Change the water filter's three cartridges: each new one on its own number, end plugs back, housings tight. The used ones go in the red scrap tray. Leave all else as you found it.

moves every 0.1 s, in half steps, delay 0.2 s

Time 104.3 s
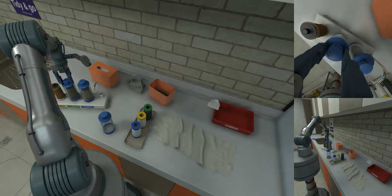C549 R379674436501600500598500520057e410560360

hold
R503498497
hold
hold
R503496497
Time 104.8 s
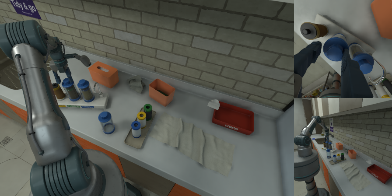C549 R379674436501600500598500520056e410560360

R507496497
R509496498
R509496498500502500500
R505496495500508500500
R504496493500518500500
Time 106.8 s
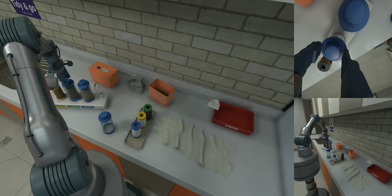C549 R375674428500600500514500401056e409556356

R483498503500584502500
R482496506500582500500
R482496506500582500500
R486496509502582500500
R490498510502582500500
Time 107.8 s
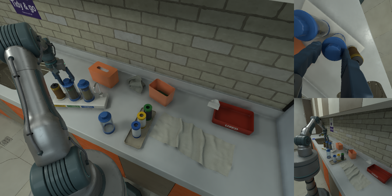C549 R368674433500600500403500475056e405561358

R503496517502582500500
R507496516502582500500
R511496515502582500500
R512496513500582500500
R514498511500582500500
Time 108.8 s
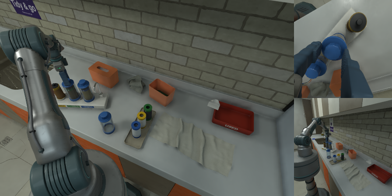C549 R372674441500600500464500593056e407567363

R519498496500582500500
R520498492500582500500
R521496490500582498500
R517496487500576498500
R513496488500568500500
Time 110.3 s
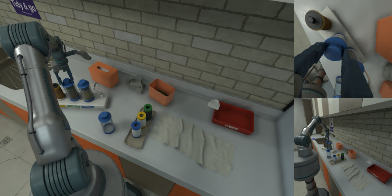C549 R379674438500600500583500555045e411562361

hold
R501498496500500500490
R501498496500500500490
R501498496500500500490
hold
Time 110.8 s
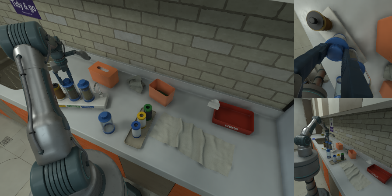C549 R379674438500600500584500555040e410561361

hold
R498498498500494500500
R498498498500486500500
R498498500500478500500
R498498500500472500500
R496496501500464500500
R496496501500456500500
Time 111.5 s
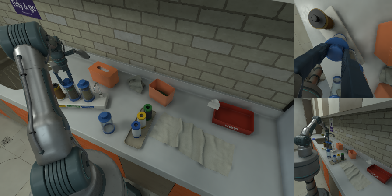C549 R378674438500600500577500564040e410562361

R493496503500448500500
R493496503500442500500
R492496500500438500500
R492496500500438502500
R490496498500438502500
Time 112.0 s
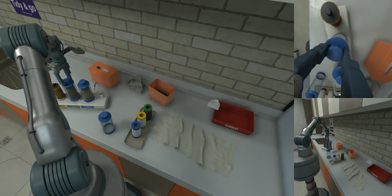C549 R377674439501600500543500590040e409563362

R490496498500438502500
R491496496500438502500
R491496496500438502500
R489496494500438502500
R490496492500438502500
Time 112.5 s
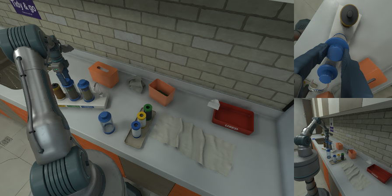C549 R374674440501600500495500600040e408565362

R490496492500440502500
R492496490500440500500
R492496488500438500500
R494496489500438500500
R494496489500438500500
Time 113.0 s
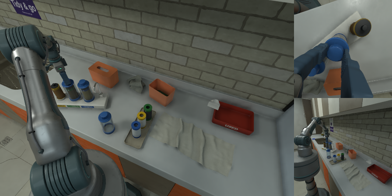C549 R371674439500600501440500580040e406565362

R495496487500440500500
R495496487498438500500
R497496485498438500500
R499494484498438500500
R499494484498440500500
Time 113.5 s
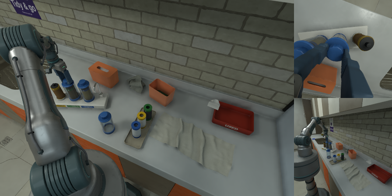C549 R370674437500600501409500542040e406563360

R501494484498440500500
R501494484498438500500
R503494484498438500500
R505496487498438500500
R505496487498440500500
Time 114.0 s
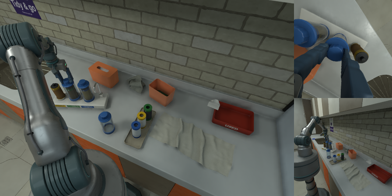C549 R369674434500600501402500483040e406561359

R507496487498440500500
R507496487500438500500
R509494488500438500500
R511494488500438500500
R510494490500440498500
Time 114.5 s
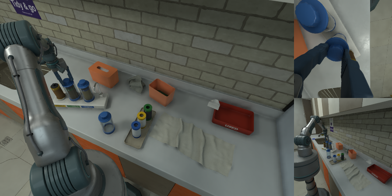C549 R370674432499600500425500434040e406560358

R512494490500440498500
R512494490500438498500
R514494493500438498500
R514492493500438498500
R513492495500440498500
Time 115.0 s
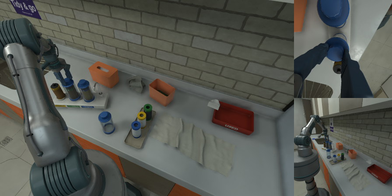C549 R373674430499600500470500405040e408558357

R513492497500440498500
R513492499500438498500
R515492499500438498500
R512492501500438498500
R512494501500440498500
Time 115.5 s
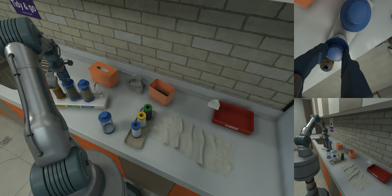C549 R375673430499600499524500403040e409557357

R512494503502438498500
R511494504502438498500
R509494504502438498500
R509494504502440500500
R509494506502440500500
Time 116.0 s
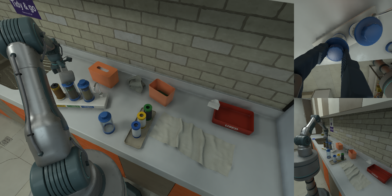C549 R378673431500600499567500426040e410557357

R507494506502438500500
R505494507502438500500
R505494507502440500500
R503494507502446500500
R501494504502452500500
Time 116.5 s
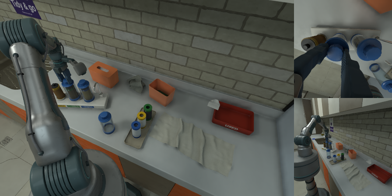C549 R379673434500600499597500476040e411558359

R501494504502458500500
R499494504502466500500
R500494502502474500500
R500494500502482500500
hold
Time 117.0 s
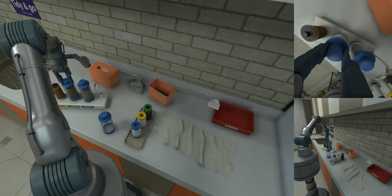C549 R379673436501600499599500514040e410560360

hold
hold
R500492498
R500488498
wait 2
R501492496
R501496496500500502514
R501496496500500502506
hold
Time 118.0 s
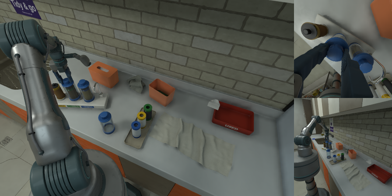C549 R379673436501600500598499520040e410560360

hold
hold
hold
R501500496500500500510
hold
hold
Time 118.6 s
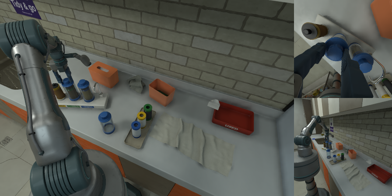C549 R379673436500600500598500520046e411560360

R503498497
hold
R505498497
R507496497
R509496498
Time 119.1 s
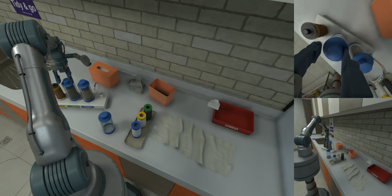C549 R380673436500600500598500520056e411560360

R509496498
R505498497500508500500
R503496495500518500500
R502496490500528500500
R501496488502538500500
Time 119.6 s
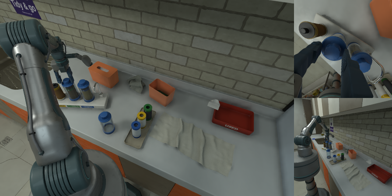C549 R381673436500600499598500518056e411560360

R499496484502550500500
R498496481500560500500
R498496479498570500500
R496498481500576500500
R492498482500578500500
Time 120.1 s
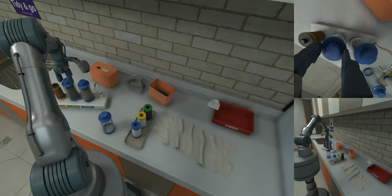C549 R381673433500600500598500481056e412557358

R489496483500578500500
R489496483498580500500
R487498485500580500500
R484498486500580500500
R482496488500578500500
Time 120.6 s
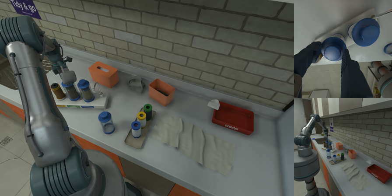C549 R379673430500600500564500423056e410556356

R481496492500578502500
R482498496500580502500
R484498499500580502500
R484498501500580500500
R483496503500578500500
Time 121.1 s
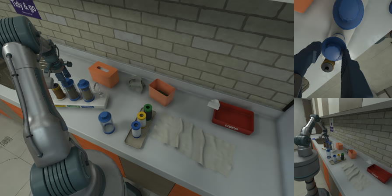C549 R374673428500600500500500400056e408556356

R483496504500578500500
R484496507500578500500
R486498509502580500500
R490498510502580500500
R493496513502580502500
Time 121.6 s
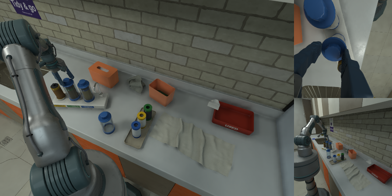C549 R370673430500600499435500424056e406559357

R495496513502578502500
R497496514502578500500
R499498512500572500500
R499496512500566500500
R502498511500556500500
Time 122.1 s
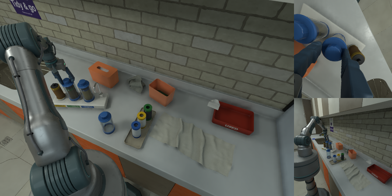C549 R368673434500600500401500483056e405562359

R500498508502546500500
R501498504502534500500
R502496502502524500503
R504496499500512500500
R505496497500504500492
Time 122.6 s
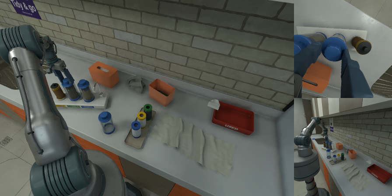C549 R368674437500600500404500530056e405564361

R508496493
R508496493502500500487
hold
R505498495500500500492
hold
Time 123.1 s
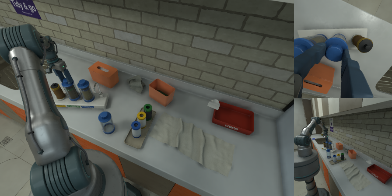C549 R369673437500600500406500535046e405563360

R503498495500500500490
R503498497500500500490
R503498497500500500490
hold
hold
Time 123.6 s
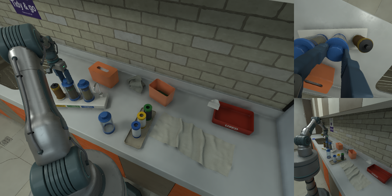C549 R370673437499600500406499535040e406563360

R501498494500494498500
R501496494500486498500
R502496492500478498500
R502496492500472500500
R502496490500462500500
R500496490500456498500
